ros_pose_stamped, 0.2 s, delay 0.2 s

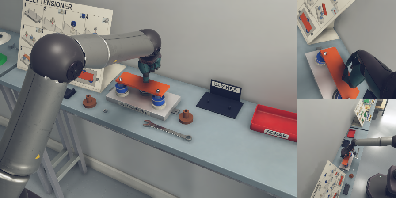R 664 3 960, -1 0 -100, 84 55 -1, 2, tips 18 34 106, 19 58 108, 7 44 70, -10 40 62, -21 39 56. Base. Camera -100 -523 1641, 64 43 -64, 52 -85 -6
pose: {position: {x: 0.6644, y: 0.0025, z: 0.9595}, orientation: {x: -0.476, y: -0.880, z: 0.004, w: 0.003}}
gripper: {position: 0.0023}
thumb: {thumb_x: 0.0176, thumb_y: 0.0338, thumb_z: 0.1057}
index: {index_x: 0.0185, index_y: 0.0583, index_z: 0.1079}
middle: {middle_x: 0.0066, middle_y: 0.0439, middle_z: 0.0698}
ring: {ring_x: -0.0095, ring_y: 0.0401, ring_z: 0.0616}
little: {little_x: -0.0213, little_y: 0.0391, little_z: 0.0561}
base: {forward: 0.0000, left: 0.0000, turn_left: 0.000}

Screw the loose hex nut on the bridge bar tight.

pose: {position: {x: 0.6616, y: 0.0031, z: 0.9576}, orientation: {x: -0.789, y: -0.615, z: 0.000, w: 0.002}}
gripper: {position: 0.0005}
thumb: {thumb_x: 0.0186, thumb_y: 0.0419, thumb_z: 0.1027}
index: {index_x: 0.0204, index_y: 0.0484, index_z: 0.1029}
middle: {middle_x: 0.0066, middle_y: 0.0439, middle_z: 0.0649}
ring: {ring_x: -0.0105, ring_y: 0.0413, ring_z: 0.0583}
little: {little_x: -0.0214, little_y: 0.0409, little_z: 0.0528}
base: {forward: -0.0001, left: -0.0001, turn_left: 0.000}
